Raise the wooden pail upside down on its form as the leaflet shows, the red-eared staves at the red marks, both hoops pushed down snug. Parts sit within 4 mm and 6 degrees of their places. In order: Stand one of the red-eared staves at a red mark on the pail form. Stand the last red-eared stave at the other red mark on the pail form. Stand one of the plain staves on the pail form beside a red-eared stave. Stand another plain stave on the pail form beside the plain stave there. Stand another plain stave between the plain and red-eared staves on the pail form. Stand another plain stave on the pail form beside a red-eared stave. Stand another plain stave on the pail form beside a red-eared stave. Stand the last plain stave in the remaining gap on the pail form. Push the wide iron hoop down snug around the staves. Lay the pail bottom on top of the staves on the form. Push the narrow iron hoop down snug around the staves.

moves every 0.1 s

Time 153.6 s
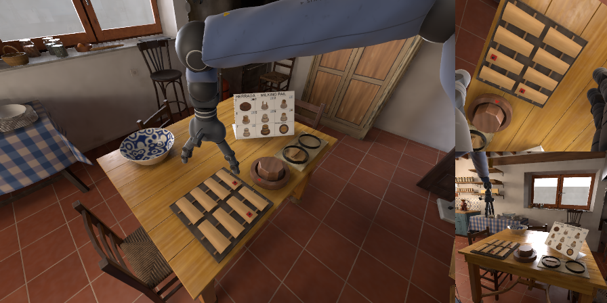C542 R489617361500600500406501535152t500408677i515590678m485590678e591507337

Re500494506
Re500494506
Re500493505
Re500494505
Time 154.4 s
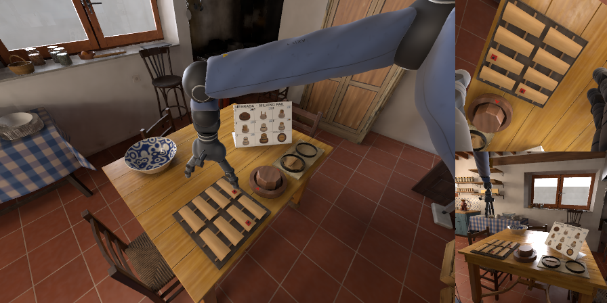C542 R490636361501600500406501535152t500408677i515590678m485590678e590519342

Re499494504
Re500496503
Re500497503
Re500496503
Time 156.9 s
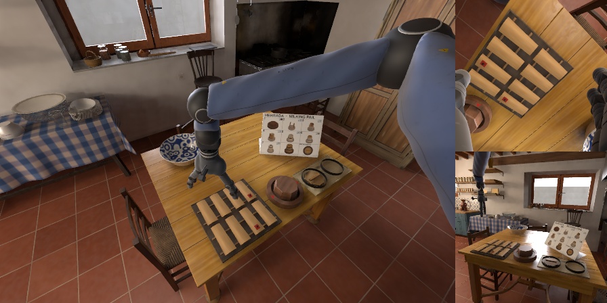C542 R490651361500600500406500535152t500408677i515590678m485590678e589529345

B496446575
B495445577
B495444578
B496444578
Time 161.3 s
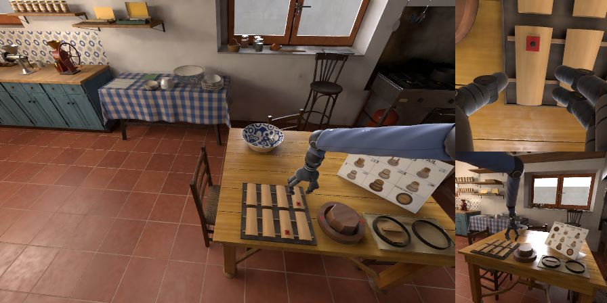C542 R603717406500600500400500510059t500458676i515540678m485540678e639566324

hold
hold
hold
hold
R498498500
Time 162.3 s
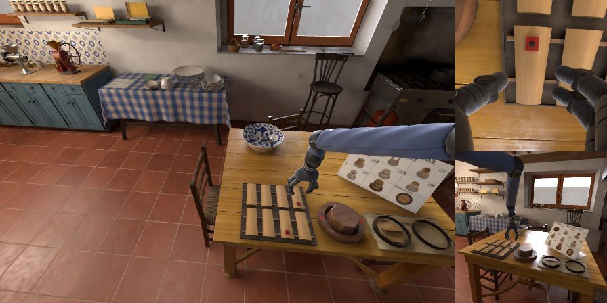C542 R603716406500600500400500510059t500458676i515540678m485540678e640566324

R500522499
R499525498
R500520499
R499516499
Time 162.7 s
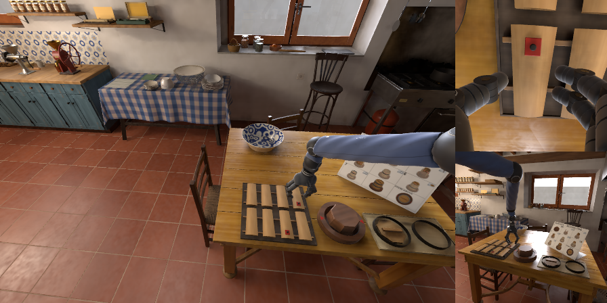C542 R603726406500600500400500510059t500458676i515540678m485540678e637574325

R499511499
R499505499
hold
hold
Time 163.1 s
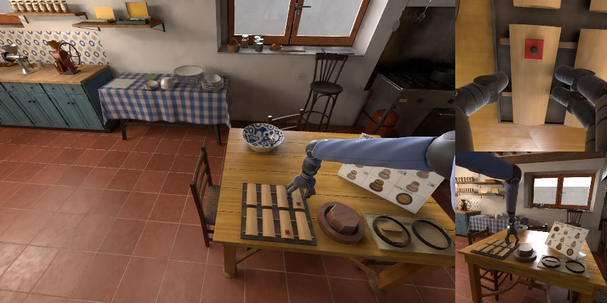C542 R603730406500600500400500510059t500458676i515540678m485540678e637576325

hold
R499500499
R498502499
R498502499e494505504
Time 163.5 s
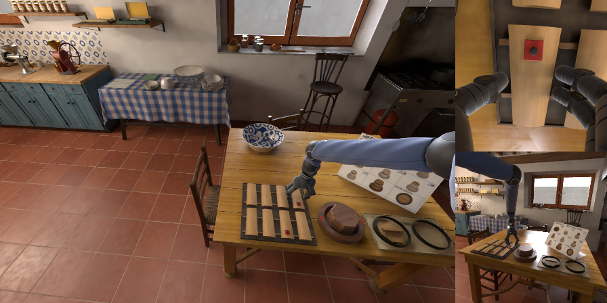C542 R603731406500600500400500510059t500458676i515540678m485540678e636577325

R499502500e494503503
R499501500
R499501499
R499501499
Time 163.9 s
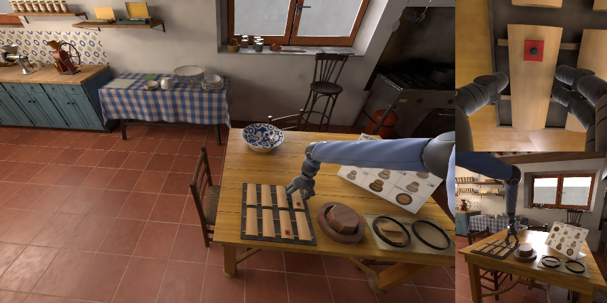C542 R603733406500600500400500510059t500458676i515540678m485540678e636578326

R499501499
R498501500
R498501500
R499502499
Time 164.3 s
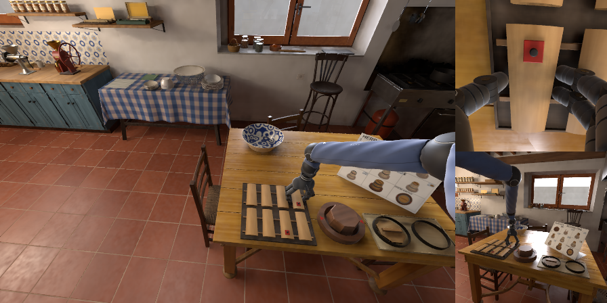C542 R603734406500600500400500510059t500458676i515540678m485540678e635579326

R499502499
R499498499
hold
hold
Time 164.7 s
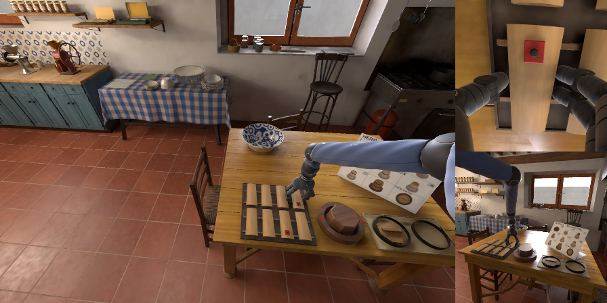C542 R603734406500600500400500510058t500459676i515540678m485540678e635579326

hold
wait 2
R499497499500499500500
R499495499t500504500i500496500m500496500
hold
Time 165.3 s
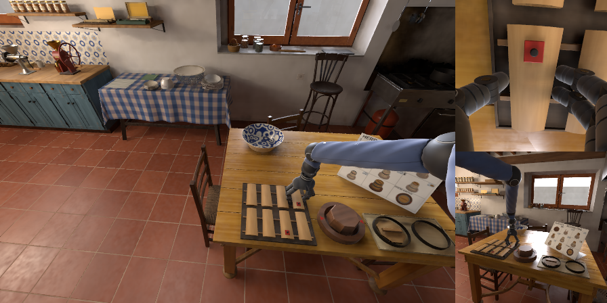C542 R603733406500600500400500509056t500460676i515539678m485539678e635578326

Rt500505500i500495500m500495500
Rt500500501i500500501m500501500
Rt500503500i500498500m500498500
Rt500507498i500495499m500495499
Rt500510497i500492498m500493499
Rt500509498
Rt500509498i500492498m500493499
hold
Ri500492499m500493499
R499496500
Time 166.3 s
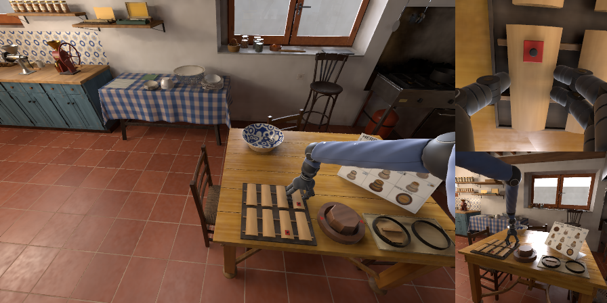C542 R603733406500600500400500509052t500462676i515537678m485537678e636578326

R499487500
R499475498
R498466489503500500500
R497463478507500499500e533472478
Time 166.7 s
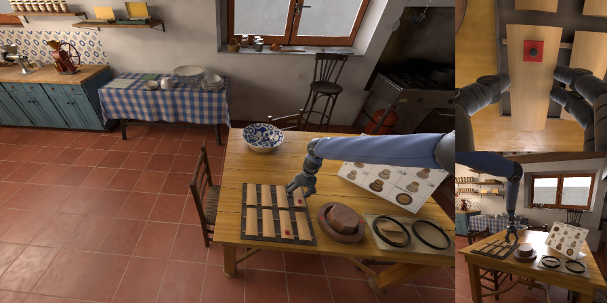C542 R603724404500600502400500509052t500462676i515537678m485537678e641571322

R497467467512500499500e542475469
R496474458515500499500e547484459
R495478451517500499500e549491452
R494478448519500499500e547493449
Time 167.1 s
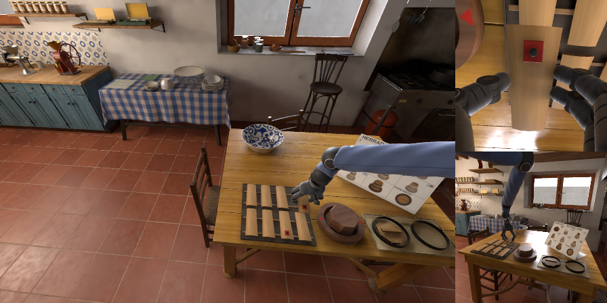C542 R602713388503597524400501509052t500462676i515537678m485537678e661563306

R495483443521500499500e545502443
R498486442522500499500e544512436
R501493447519500499500e540520437
R505498459516500499500e531521444
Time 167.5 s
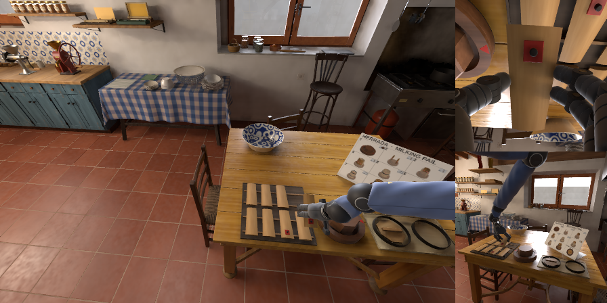C542 R601705364505585553400500509052t500462676i515537678m485537678e679564281

R507502467514500499500e527527443
R508502469513499499500e527539430
R513502472512499499500e523544424
R519501475512500499500e517538429
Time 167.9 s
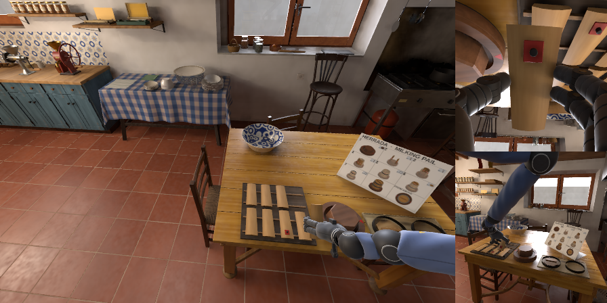C542 R605706351506574567400500510052t500462676i515537678m485537678e690579254

R521501477513500499500e511528442
R523502477514499499500e506524452
R534502478516499498500e505520451
R546503479518500498500e504516452
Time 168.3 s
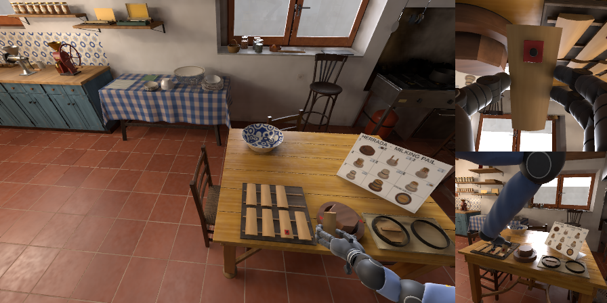C542 R616706342507561579400499510052t500462676i515537678m485537678e693588233

R553503485519500498500e502512462
R554505495517500497500
R548506503514500497500e498514478
R538506508511500498500e497517479
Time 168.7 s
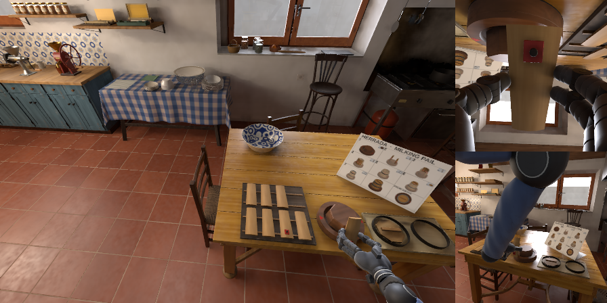C542 R639707340509541591400499510052t500462676i515537678m485537678e693593219

R526507508508500499500e496517485
R515507508505500499500e496516490
R506504505
hold
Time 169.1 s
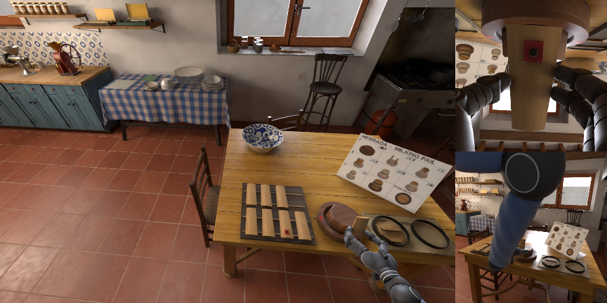C542 R647710343509534594400499510052t500462676i515537678m485537678e692598214

R499499500
hold
R499499501
R498501506506500499500
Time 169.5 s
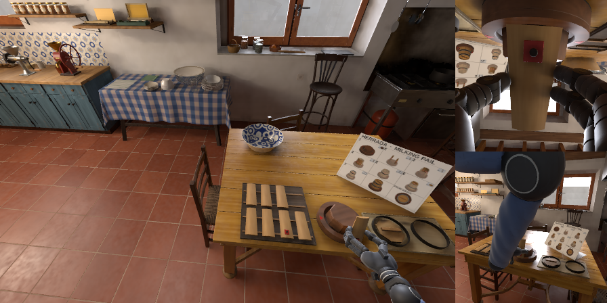C542 R647710344509533594400500510052t500462676i515537678m485537678e692599215

R498503512512500499500
R498505513514500499500
R498504512513500499500
R498502509511501499500
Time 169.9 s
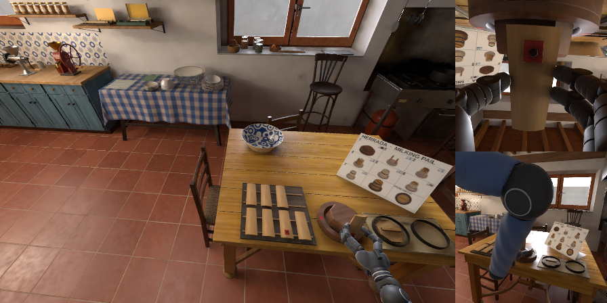C542 R647712349508516598400499509052t500462676i515537678m485537678e687611222

R497501506508501499500
hold
R499499501502501500500
hold
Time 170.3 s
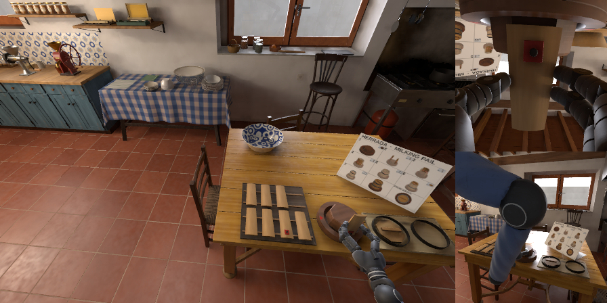C542 R647713351509508599400499510052t500462676i515537678m485537678e684617225

hold
hold
R499499501
R499501502
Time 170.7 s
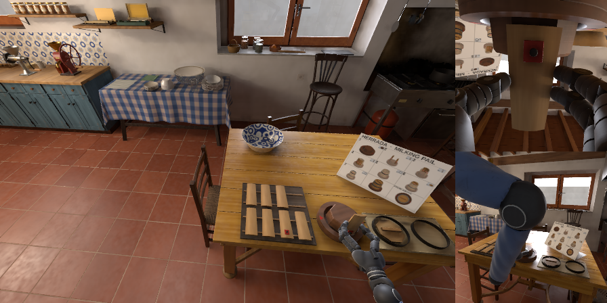C542 R647713352510508599400499510052t500462676i515537678m485537678e684617225

R498502502
R498503501
R499504500
R499504499
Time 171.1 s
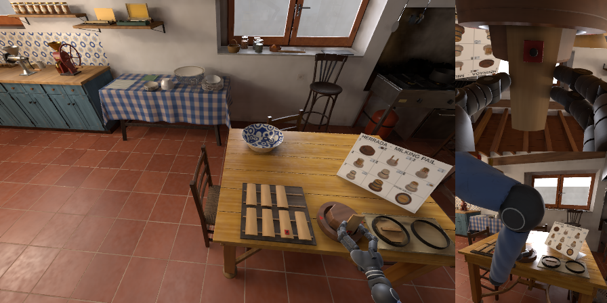C542 R647715353510508599400499510052t500462676i515537678m485537678e683619226

R499504499
R499503499e498505494
Re498506491
hold
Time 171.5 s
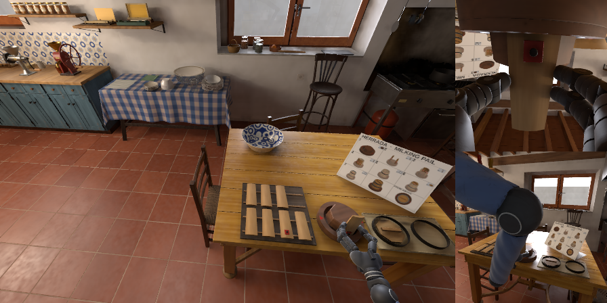C542 R647717352510508599401499510052t500462676i515537678m485537678e682621224

hold
hold
R499499500500499500500t500508499m500494499
Rt500503499i500497499m500497499
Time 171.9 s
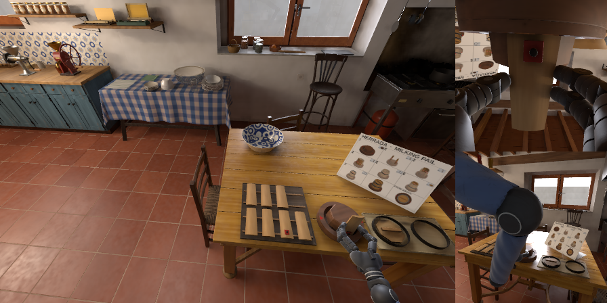C542 R647717352509508599400498509053t500462676i515537678m485537678e683621224

R499498499t500499500i500501500m500501500
Rt500498500i500502500m500502500
Rt500498500i500503500m500503500
Rt500497500i500503500m500503500
hold
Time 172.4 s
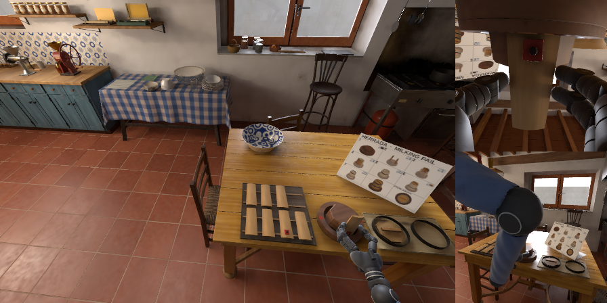C542 R647717352509508599400498509058t500459676i515540678m485540678e683621224

Rm500502500
hold
hold
R498492484498498498500
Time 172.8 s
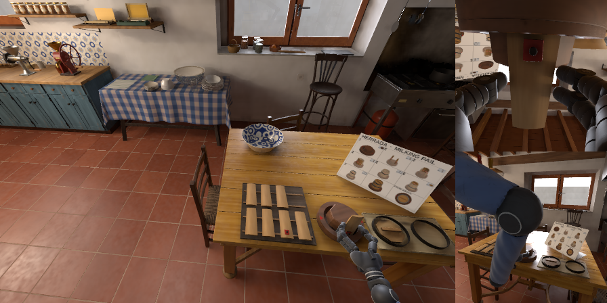C542 R646716352508508599400499509061t500457676i515541678m485541678e683621224

R497484471495495496500
R498475476491491493500
R499469488487487490500t500502500i500497500m500498500e522443462
R500466495486485489500t500511500i500489500m500489500e519441456
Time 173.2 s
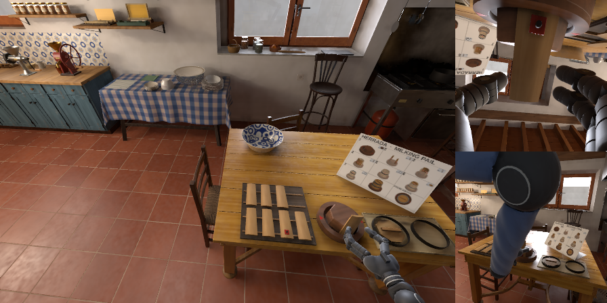C542 R646706344497523597401511494059t500458676i515540678m485540678e690604211

R500465497485484490500t500512500i500488500m500488500e514443460
R500466499485484490500t500512500i500488500m500488500
R500467499485484489500t500511500i500488500m500488500
R499470500484484489500t500503500i500498500m500498500
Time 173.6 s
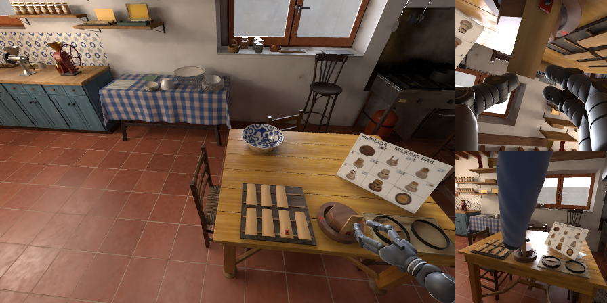C542 R646693343482544588408523469029t500474677i515525678m485525678e695582196

R499475503483483489500t500504500i500496500m500497500
R500481506482483488500m500499500
R500488508482483488500t500506499i500495499m500495499
R500493510482483488500t500501500i500499500m500501500
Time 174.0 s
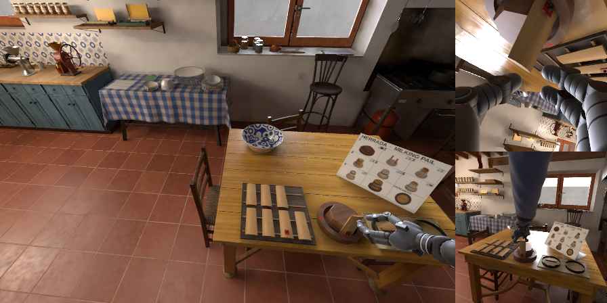C542 R646688345472568568424528442023t500477676i515522678m485523678e696572196

R500496511482483487500t500503499i500497499m500498499
R500496512482483487500t500499500i500499500m500500501e503490551
R498497511482484487500t500501500m500499500e501488559
R499498511482484487500t500504499i500497499m500497499e498487565
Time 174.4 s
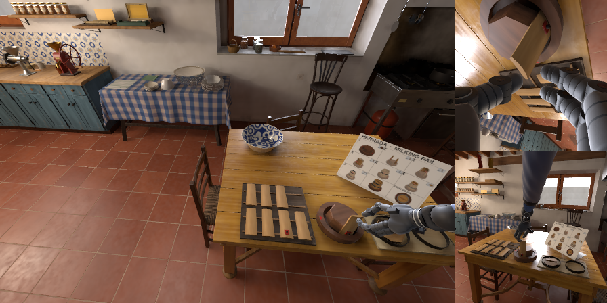C542 R646688349473587542446523419022t500478676i515521678m485523678e697568215

R498498512482484487500t500508497i500494498m500494498e495485568
R497498512483484487500t500498501i500501501m500499501
R498498512482483487500i500503501
R498497511482484487500m500502501
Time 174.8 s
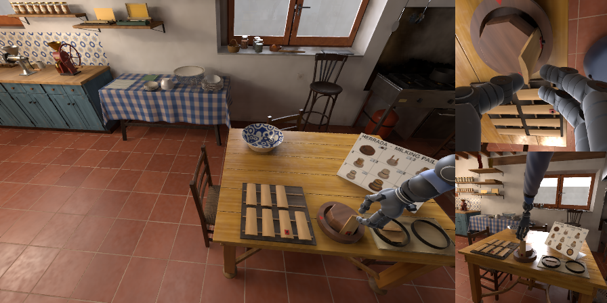C542 R647688353483598514471508405020t500478676i515521678m485521678e694561243

R497499510484485487500
R497498509486487488500
R497498507488490491500
R498498505492493494500
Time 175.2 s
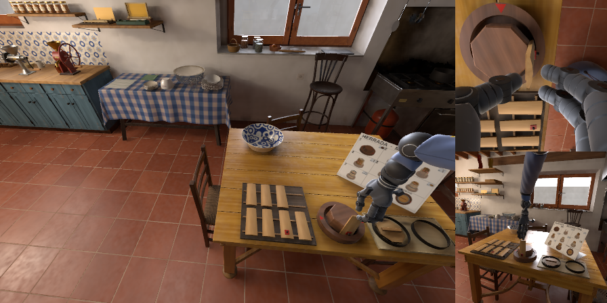C542 R647688356496600494489493401022t500477677i515522678m485521678e686556268

R499498501496497496500
hold
hold
R498499500
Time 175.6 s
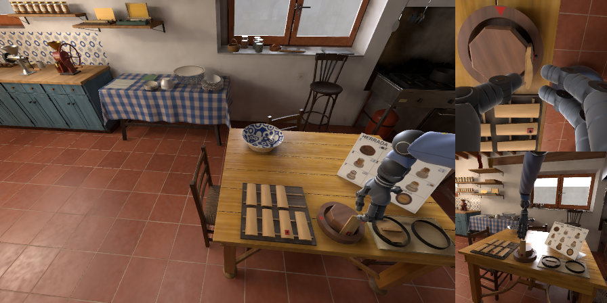C542 R648688356499600491490491401022t500477677i515522678m485521678e684555272

hold
hold
R499507500
R499518500499500500500t500503500i500498500m500498500e496510509
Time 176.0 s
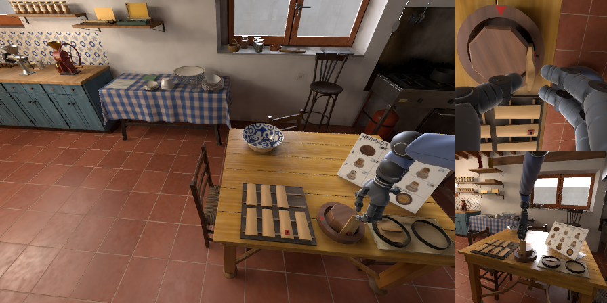C542 R648691356499600491490491401022t500477677i515522678m485521678e683556273

R499520500t500505500i500495500m500496500e495509510
R499514501t500505500m500496500e498509507
R500507499t500505500i500495500m500496500
R499502498t500505500i500495500m500495500
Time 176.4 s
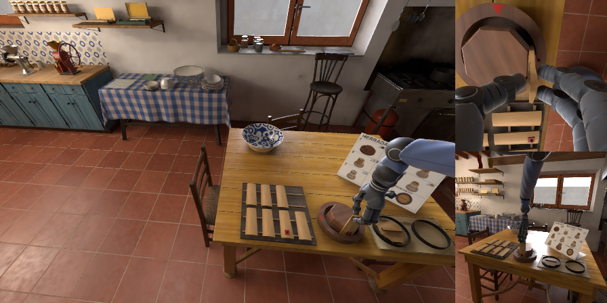C542 R648697356499599490490490401011t500483677i515517678m485517678e682559276

Rt500505500i500495500
R498498499t500505500i500495500m500495500
Rt500505500i500501500m500501500
Rt500505497i500496498m500496498
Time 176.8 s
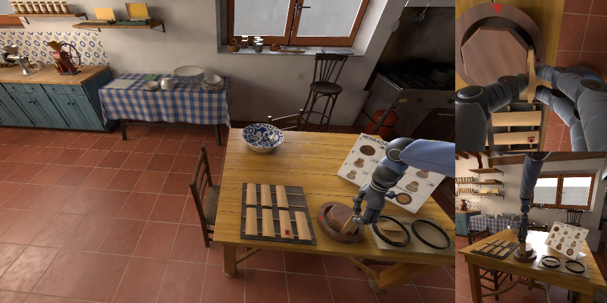C542 R648697357499600490490490401005t500487677i515515679m485516679e682559276

Rt500512494i500490496m500490496
Rt500517490i500483493m500484493
hold
Rt500517492m500485494
hold
hold
R499497500
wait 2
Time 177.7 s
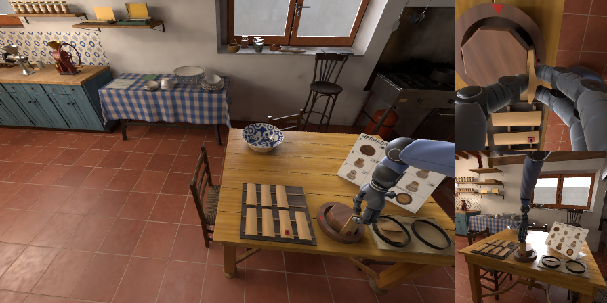C542 R648697356499600490490490401002t500488676i515513678m485513677e682559276

R502487494501494500500
R506478488501488500500
R511483487501482500500
R514492491501476500500
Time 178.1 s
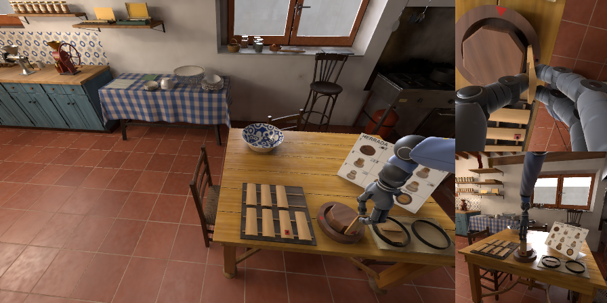C542 R651691353500600492507492401002t500488676i515513678m485513677e685555270

R516497498501474500500
R515498503500474500500e499494502
R515499506500475499500e497493506
R514498508500475499500e497494506
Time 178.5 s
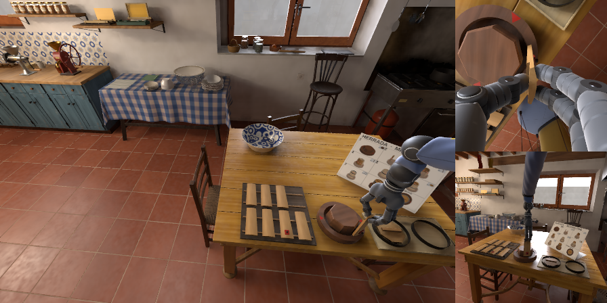C542 R658691354503600493546492411002t500488676i515513678m485513677e684552270

R513497509500474500500e497496506
R513497510500474500500e496496508
R511498512501474499500e495497510
R509499513501474499500e495497510
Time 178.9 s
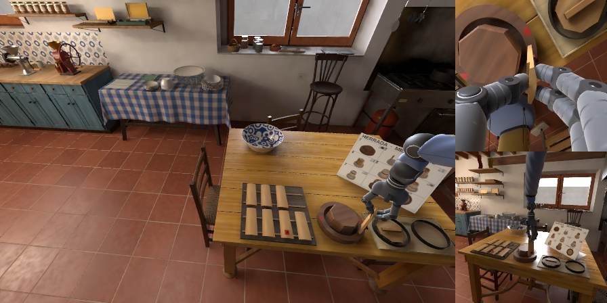C542 R665691359506600495577492437002t500488676i515513678m485513677e683549273

R508498515501474500500e496500508
R507497515500475500500e498509505
R504498515500476499500e497509507
R502499514501478499500e495504510
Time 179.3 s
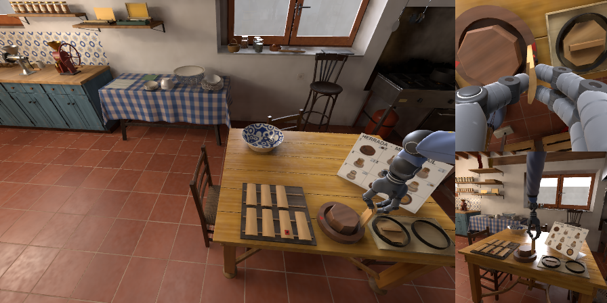C542 R668691366507600497595492471002t500488676i515513678m485513677e682550276

R498500511501482500500e494500511
R495500508500487500500e495500509
hold
hold
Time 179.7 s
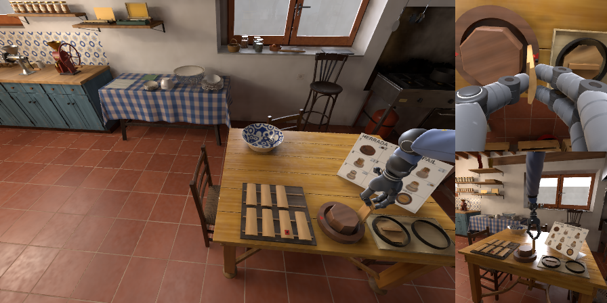C542 R668692369508600499599492490002t500488676i515513678m485513677e680549279

R499498499501500500500
hold
R498498500
R495499500499499500500
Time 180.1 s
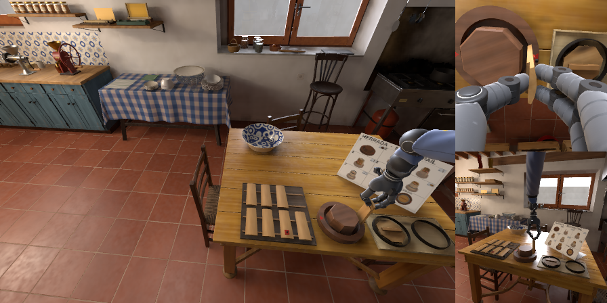C542 R668692370507600500599493490002t500488676i515513678m485513677e680549278

R492500500498498500500
R492501500499498500500
R494502500
R497505499
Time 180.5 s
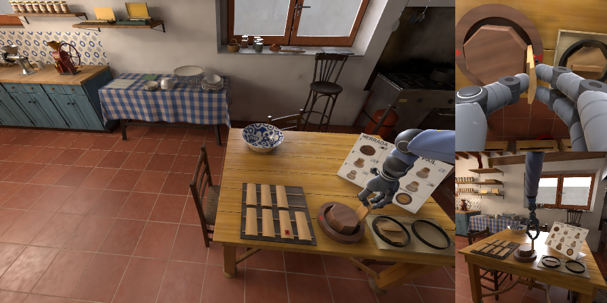C542 R666693370507600498599493493002t500488676i515513678m485513677e679550280

R498506499
R498506499
R497504500
R497502500
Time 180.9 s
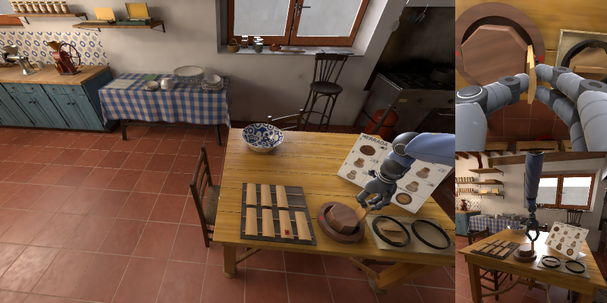C542 R665696370507600498599493493002t500488676i515513678m485513677e678552281

hold
hold
hold
R499499499t500509496i500492497m500493497
Rt500499500i500499500m500499500
